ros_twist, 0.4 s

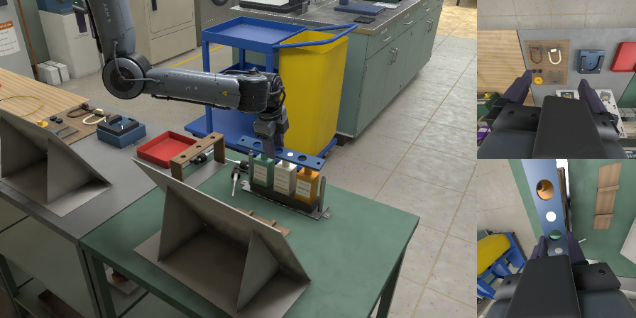R 349 -485 182, 25 4 -97, -94 -22 -25, 39. L 264 381 358, 0 0 -100, 0 -100 0, 94. Base. Camera -417 -1161 782, 58 62 -53, 73 -69 -1

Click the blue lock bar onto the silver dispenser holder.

right_twist: {linear: {x: 0.038, y: -0.016, z: -0.016}, angular: {x: 0.03, y: -0.04, z: -0.03}}
right_gripper: {position: 0.001}
left_twist: {linear: {x: 0.000, y: 0.000, z: 0.000}, angular: {x: 0.00, y: 0.00, z: 0.00}}
left_gripper: {position: 0.094}
cmd_vel: {linear: {x: 0.000, y: 0.000}, angular: {z: 0.000}}
